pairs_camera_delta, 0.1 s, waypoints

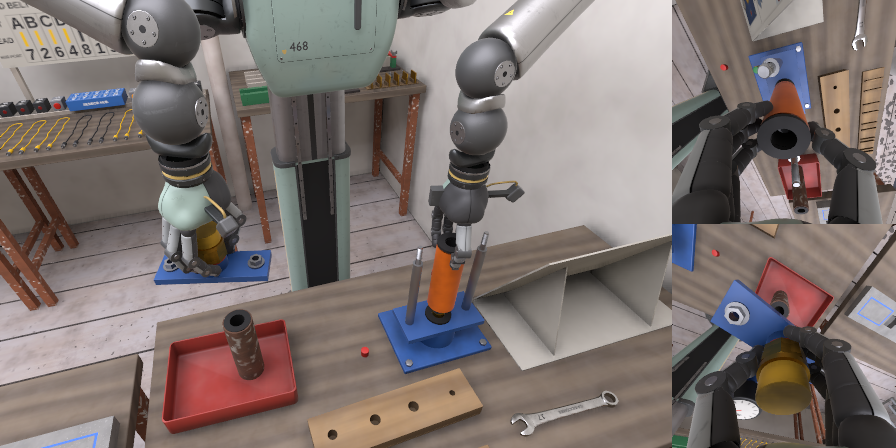R -188 47 583, -3 75 67, -69 47 -55, 37, tips 0 -30 145, 23 9 147, 0 25 146, -23 16 146. L 209 44 697, 3 77 63, -3 63 -77, 47, tips 0 33 145, 23 -21 146, 0 -31 147, -23 -22 147. Base. Camera 734, -3 -78 -62

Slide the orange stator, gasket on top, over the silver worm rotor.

R: position x=+0 y=-4 z=-3 rotation rx=+0.3 ry=-0.6 rz=+0.0 grip=-14 thumb thumb_x=+0 thumb_y=+21 thumb_z=-7 index index_x=+0 index_y=-8 index_z=-3 middle middle_x=+0 middle_y=-14 middle_z=-4 ring ring_x=+0 ring_y=-12 ring_z=-5 | L: position x=+1 y=+11 z=+10 rotation rx=-0.1 ry=-0.5 rz=+0.0 grip=-14 thumb thumb_x=+0 thumb_y=-24 thumb_z=-7 index index_x=+0 index_y=+11 index_z=-4 middle middle_x=+0 middle_y=+14 middle_z=-3 ring ring_x=+0 ring_y=+16 ring_z=-5 | base forward=+0 left=+0 turn_left=+0.0
